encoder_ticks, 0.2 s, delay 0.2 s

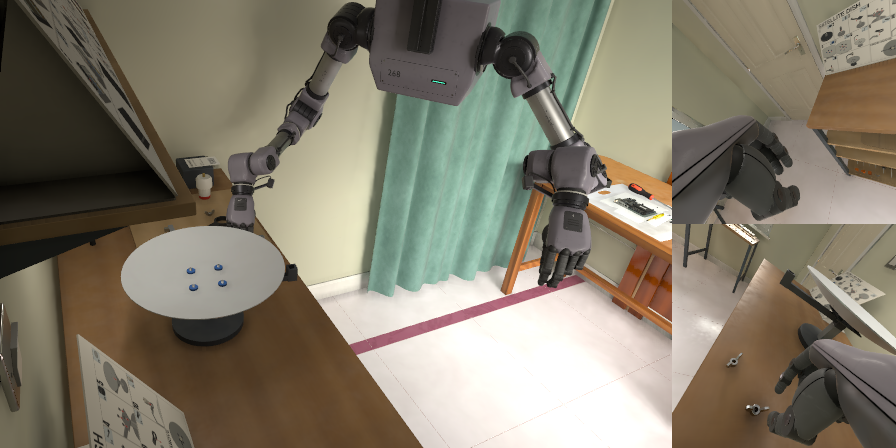R joints -21 28 105 45 -49 -33, 347 -351 52, 0 0 -100, 85 52 0, 12, tips 15 26 124, 22 62 125, 5 43 73, -11 41 65, -27 37 59. L joints -1 43 124 27 -82 33, 461 419 307, 0 0 -100, -98 -20 0, 23, tips 15 -28 124, 22 -66 125, 5 -65 125, -11 -40 66, -27 -38 60. Torso joints 630. Base. Camera 1393 340 857, -80 -32 -50, -42 90 9
1809,2362,3239,2564,1489,1674,12,15,26,124,22,62,125,5,43,73,-11,41,65,-27,37,59,2033,2535,3460,2351,1113,2422,23,15,-28,124,22,-66,125,5,-65,125,-11,-40,66,-27,-38,60,630,0,0,2048

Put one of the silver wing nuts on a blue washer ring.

1812,2355,3228,2563,1494,1666,10,15,28,124,22,62,125,5,44,74,-11,40,66,-27,38,60,2033,2536,3460,2352,1114,2422,23,15,-28,124,22,-66,125,5,-65,125,-12,-40,66,-27,-38,60,630,0,0,2048
